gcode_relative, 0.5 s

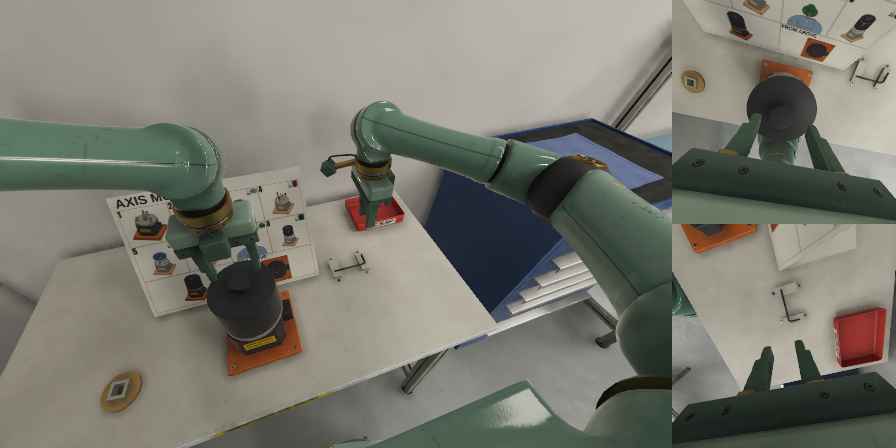R 502 -223 215, -1 -1 -100, 100 -4 -1, 31. L 417 61 258, 0 0 -100, 0 -100 0, 62. Base. Camera 120 -25 629, 66 -21 -72, -31 -95 0

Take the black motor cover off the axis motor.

T1 G91 G1 X10.6 Y29.6 Z-96.8 A-0.3 B0.0 C0.0 S30.7
